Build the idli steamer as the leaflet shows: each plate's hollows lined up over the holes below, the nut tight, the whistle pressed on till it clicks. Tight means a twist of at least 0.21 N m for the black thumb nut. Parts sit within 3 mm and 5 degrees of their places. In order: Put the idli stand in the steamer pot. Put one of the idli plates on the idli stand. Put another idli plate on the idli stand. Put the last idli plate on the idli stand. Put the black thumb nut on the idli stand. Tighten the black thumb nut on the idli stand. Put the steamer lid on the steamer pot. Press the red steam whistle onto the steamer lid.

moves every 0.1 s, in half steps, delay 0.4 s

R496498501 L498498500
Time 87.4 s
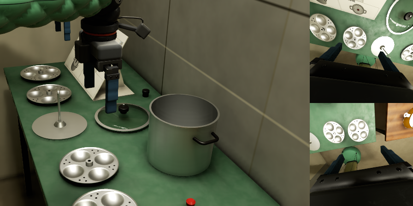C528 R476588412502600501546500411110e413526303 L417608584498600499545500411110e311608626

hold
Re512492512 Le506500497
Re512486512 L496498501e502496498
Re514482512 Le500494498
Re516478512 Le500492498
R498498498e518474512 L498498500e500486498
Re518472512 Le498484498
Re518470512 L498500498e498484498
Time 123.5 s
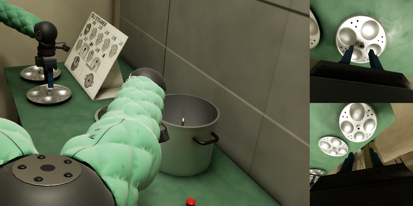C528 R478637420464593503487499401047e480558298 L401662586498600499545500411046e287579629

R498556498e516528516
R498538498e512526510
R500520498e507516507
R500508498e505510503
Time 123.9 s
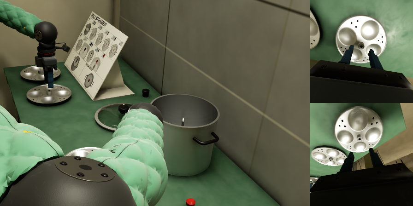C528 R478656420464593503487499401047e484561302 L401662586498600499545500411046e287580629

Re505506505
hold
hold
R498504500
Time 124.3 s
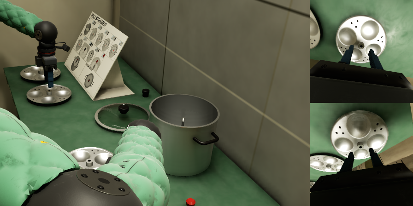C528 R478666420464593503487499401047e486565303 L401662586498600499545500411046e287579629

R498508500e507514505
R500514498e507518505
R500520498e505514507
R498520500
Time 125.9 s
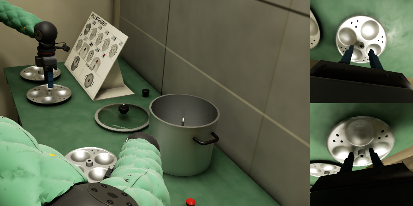C528 R478674421465593504487499401043e487571305 L401662586498600499545500411046e287579629

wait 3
R498492498
R498482498
R498468500502498500500
R498452500502496500500
R500436500500496500500
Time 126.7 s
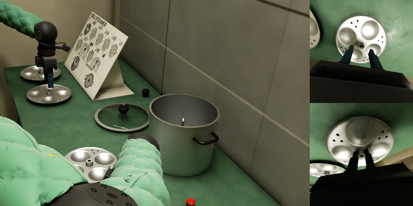C528 R478674420465593503487499401021e487571305 L401662586498600499545500411046e287579629

R502424502500494500500
R507420507500490500500e505474507
R513416516500488500500e515470518
R520420527498482500500e532470536 Le510500503
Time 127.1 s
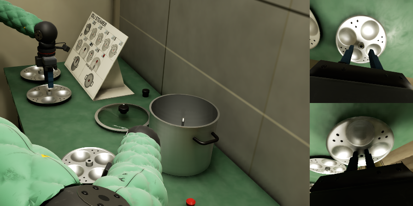C528 R477669420465593504488500401021e485569303 L401662586498600499545500411046e287579629

R525424535498476500500e542468550
R528426542500476500500
R529430544500476500500
R530434542500476500500
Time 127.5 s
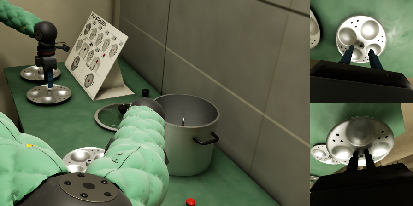C528 R479651422465594502495500400021e485564302 L401662586498600499545500411046e286580629

R533436546500476500500e540462563
R536444551500476500500
R538454555500478500500
R543466560500480500500
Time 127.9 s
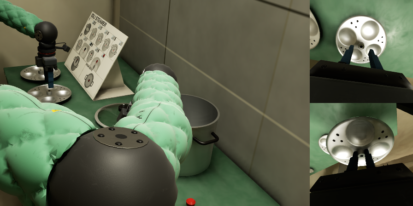C528 R486635431465594494514499401021e493558313 L401662586498600499545500411046e287578629

R545480562500484500500e543484585
R550488565500484500500e541486589
R553494569502484500500e538488592
R551498569502484500500e534494592
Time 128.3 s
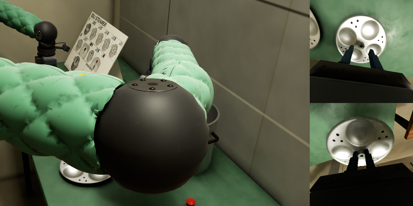C528 R494623442466593488531499405021e501550326 L401662586498600499545500411046e286579629

R551494569500484498500e532498594
R551494569500484498500e528498595
R551496569502484498500e524498596
R553498569502486500500e522504594
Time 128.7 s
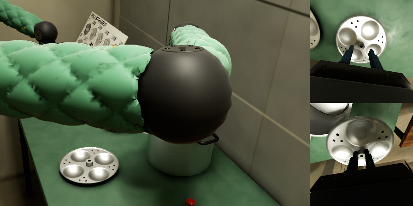C528 R504620455467593484542499409021e509547344 L401662586498600499545500411046e287579629

R552496567500486500500e518502594
R547498562500486498500
R538500551502486498500
R527506534502490500500
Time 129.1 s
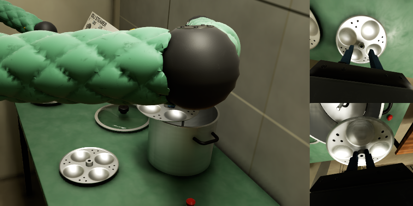C528 R517620473470593480554499416021e514546363 L401662586498600499545500411046e286579629

R517514520500494500500
R509520509
R505524503
R502530502502500498500
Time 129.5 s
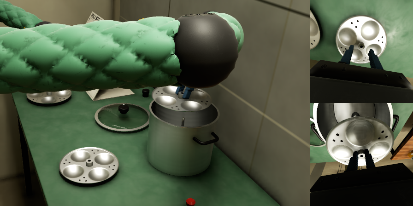C528 R528620488472593477563499422021e517546380 L401662586498600499545500411046e286579629

R500532500e503514520
R499534496e505520519
R499530496e505522518
R499524496
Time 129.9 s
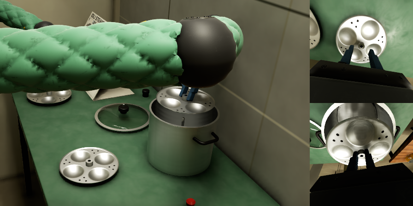C528 R531625491473593476565499424021e518549385 L401662586498600499545500411046e286579629

R500516498
R500504498
hold
hold
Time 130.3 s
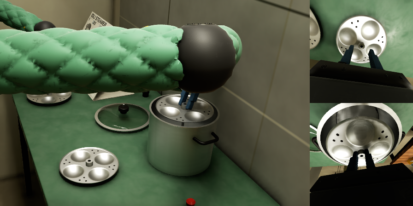C528 R531632492474594476565499424021e519551385 L401662586498600499545500411046e286578629

hold
hold
hold
R499496496
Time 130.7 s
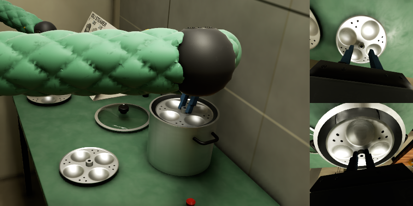C528 R531635491474594477565499424021e519553386 L401662586498600499545500411046e286579629

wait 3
R499500496
R499504496
R499508496498500502500
R499508496
R500508498500500500500
R500508498
R497506496
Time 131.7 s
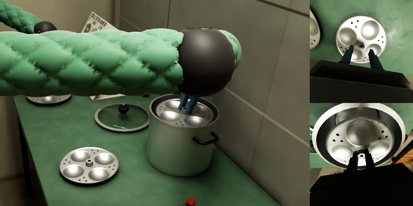C528 R531635491474594477565499424021e519553385 L401662586498600499545500411046e286579629

R497508496
R499512496
R502516498
R500518498
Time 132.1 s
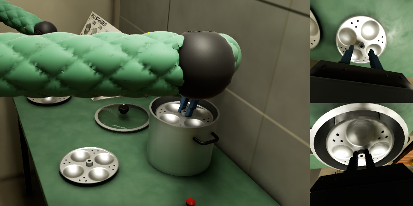C528 R531638491473593476565499424021e519555386 L401662586498600499545500411046e286579629

R499520496
R497516496
R498512498
hold
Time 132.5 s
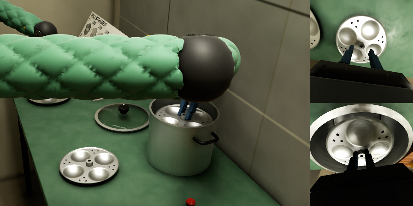C528 R531641491473593476565499424021e519556386 L401662586498600499545500411046e286579629

hold
R499496496
hold
R500498498
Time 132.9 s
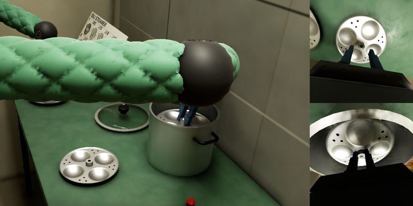C528 R531645491473593476565499424021e519559387 L401662586498600499545500411046e286579629

R500504498
R500512498e501506520
R499518496
R498520498
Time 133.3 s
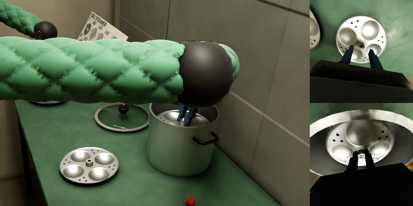C528 R531645491473593476565499424021e519559387 L401662586498600499545500411046e286579629

R498522498
R499524496
R499524496
R500522498
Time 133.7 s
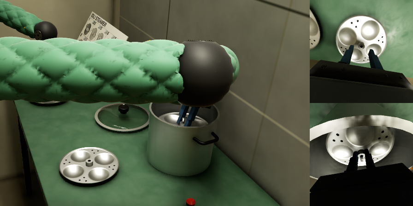C528 R531648491473593476565499424021e519559388 L401662586498600499545500411046e286579629

R500522498
R500522498
R498522498
R497522496
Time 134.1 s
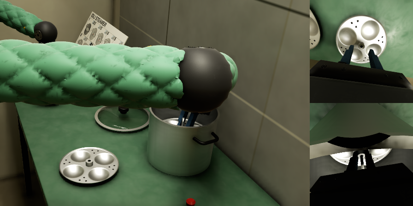C528 R531654491473593476565499424021e520562388 L401662586498600499545500411046e286579629

R499522496
R500520498
R500516498
R500510498
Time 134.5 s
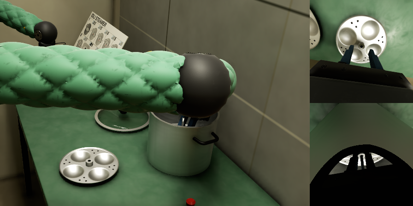C528 R531660491473593476565499424021e520565389 L401662586498600499545500411046e286579629

R500508498
R497508496
R497506496e500508516
R500504498e501502520
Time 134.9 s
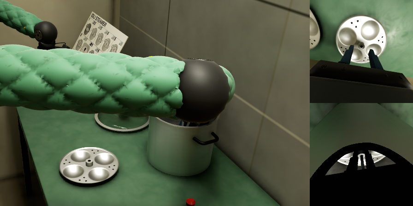C528 R531665491473593476565499424021e520568390 L401662586498600499545500411046e286579629

R500502498e500506516 Le510506503
hold
hold
hold
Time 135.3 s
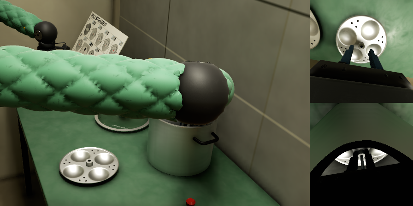C528 R531667491473593476565499424021e520569391 L401662586498600499545500411046e286579629

R500500498500500500521
hold
hold
hold
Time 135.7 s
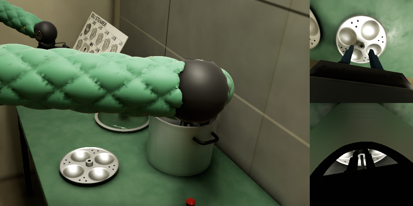C528 R531667491473593476565499424021e520569391 L401662586498600499545499411046e286579629

R497500496
hold
hold
R497492496
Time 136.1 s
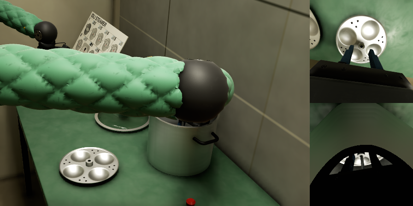C528 R531667491473593476565499424042e520569391 L401662586498600499545500411046e286579629

R497482496
R500464498
R499448496
R499440496
R498440498
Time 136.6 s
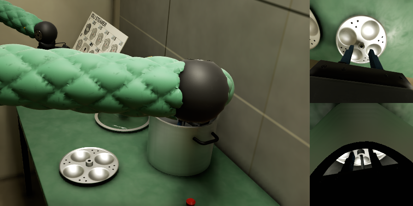C528 R531667491473593476565499424042e520569391 L401662586498600499545500411046e286579629

R498438498e499474506
R498438498e499474506
R500436498e499478506
R500440498e499480508
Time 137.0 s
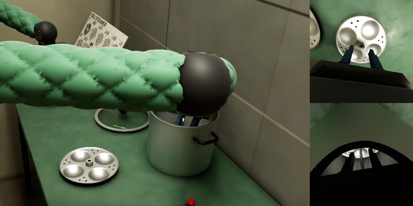C528 R531656491473593476565499424042e520564389 L401662586498600499545500411046e286579629

R500436498e497474507
R497436496
R497428496
R495420497
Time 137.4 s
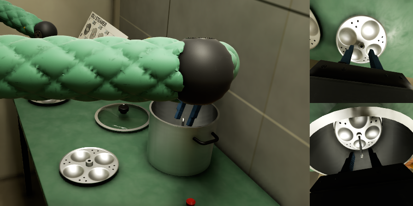C528 R531643491473593476565499424042e519558387 L401662586498600499545500411046e286579629

R476438491502502498500
R455458484505504493500e495476479
R434480475507506491500
R419498471507508491500
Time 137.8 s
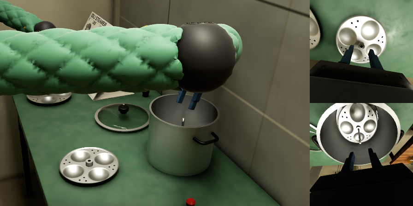C528 R531628491473593476565499424042e518551385 L401662586498600499545500411046e286580629

R413506470509508491500
R415504472508508489500e495498464
R413504472508508489500e494492471
R411504473509508491500e494496473
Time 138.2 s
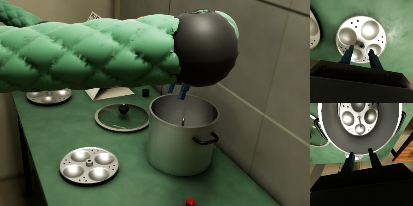C528 R519621487478595480562498421042e517545378 L401662586498600499545499411046e286579629

R411506471509508491500e494500473
R411506471508508489500e495500479
R413506470506508489500e496498488
R413506470507506491500e497496492
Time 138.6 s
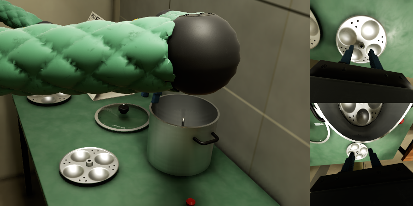C528 R501622482485598488557498418042e515543368 L401662586498600499545499411046e286579629

R413504470509506491500
R417502472509508491500
R432502476507506493500
R444502480505504493500e501498510
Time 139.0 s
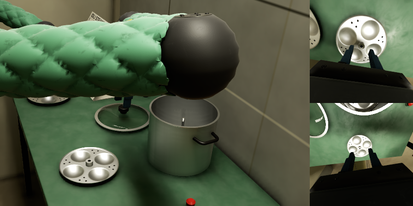C528 R481624476493600494552498414042e513542361 L401662586498600499545500411046e286579629

R463500485e501496510
R478500491502502498500e501500510
R491500495
hold
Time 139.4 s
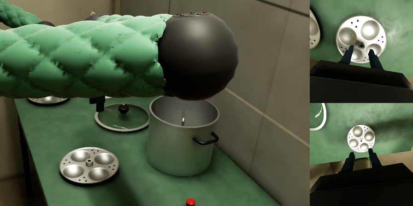C528 R465626471500600500548500412042e513542359 L401662586498600499545500411046e286579629

hold
L499504496
L499512496
L500520498
